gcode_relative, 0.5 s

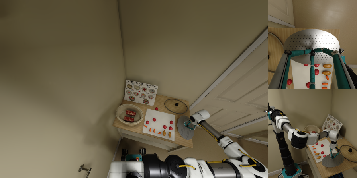R 366 -580 134, 0 -1 -100, -72 69 -1, 11, tips 0 -11 197, 11 7 199, -10 6 198. Base. Camera 47 -15 1195, 61 1 -79, 0 -100 -1

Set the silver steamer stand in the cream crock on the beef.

G91 G1 X23.9 Y105.3 Z48.9 A0.3 B-0.1 C-14.0 S44.0
M100 (thumb) 0.0 9.7 -5.5
M100 (index) -11.1 -7.7 -10.2
M100 (middle) 11.5 -5.1 -9.2
